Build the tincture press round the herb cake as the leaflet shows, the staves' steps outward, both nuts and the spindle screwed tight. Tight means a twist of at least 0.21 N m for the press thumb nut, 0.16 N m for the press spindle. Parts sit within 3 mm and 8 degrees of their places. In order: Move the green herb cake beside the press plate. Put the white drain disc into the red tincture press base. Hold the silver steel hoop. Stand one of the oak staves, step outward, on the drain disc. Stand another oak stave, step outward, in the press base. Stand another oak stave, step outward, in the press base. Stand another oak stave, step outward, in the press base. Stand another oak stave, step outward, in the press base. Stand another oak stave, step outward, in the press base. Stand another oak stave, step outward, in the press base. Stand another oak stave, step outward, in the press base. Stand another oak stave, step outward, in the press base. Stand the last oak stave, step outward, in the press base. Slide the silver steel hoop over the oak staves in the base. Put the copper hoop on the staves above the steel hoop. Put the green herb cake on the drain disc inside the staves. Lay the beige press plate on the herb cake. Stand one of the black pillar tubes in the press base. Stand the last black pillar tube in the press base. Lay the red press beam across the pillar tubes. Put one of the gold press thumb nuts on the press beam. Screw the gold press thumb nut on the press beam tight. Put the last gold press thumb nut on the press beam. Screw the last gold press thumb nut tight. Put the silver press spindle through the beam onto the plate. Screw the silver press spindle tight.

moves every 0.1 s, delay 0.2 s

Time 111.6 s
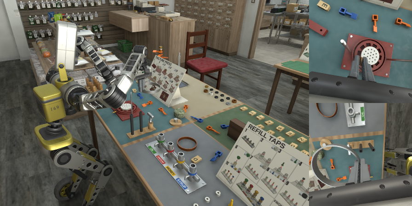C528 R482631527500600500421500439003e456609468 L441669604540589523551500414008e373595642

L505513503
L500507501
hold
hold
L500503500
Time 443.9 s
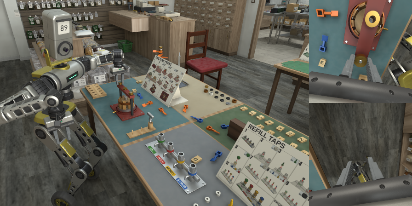C528 R395660455500600500418500443038e327626450 L439660616499600501414500448029e427629682

L501500497499500499512
hold
L500500501500499500500
L500500501500493500500
L500501500500482500500
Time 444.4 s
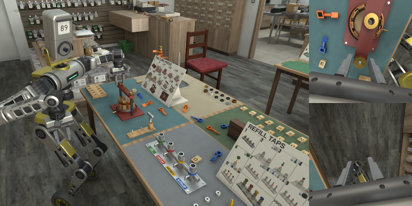C528 R396660455500600500418500443038e327626449 L439660615500600500414500449041e428629682

L500501500500468500500
Re500501500 L500500501500456500500e498495502
L500500501500449500500
L500500500500447500500
L500500500500446500500
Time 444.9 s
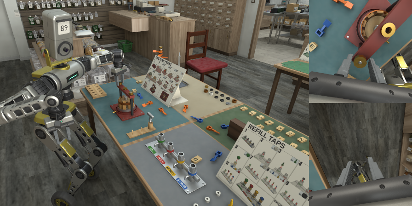C528 R396660455500600500418500443038e327626449 L439660615500600500452500412041e427628682

L500500500500446500500
L500500500500447500500
L500500500499447500500e497496502
L500500500499446500500
L500499500500446500500
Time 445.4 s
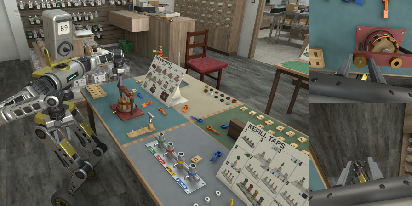C528 R396660455500600500418500443038e327626449 L439660615500600500546500411041e427627683

L500500500500446500500
L500500500500447500500
L500500500500447500500e498495502
L500500500500446500500
L500500500500446500500
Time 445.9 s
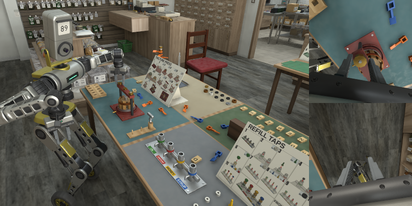C528 R396660455500600500418500443038e327627449 L439660615500600500599500489041e426626683

L500500500500446500500
L500500500500446500500
L500500500500447500500
L500499500500447500500
L500499500500446500500e499495500
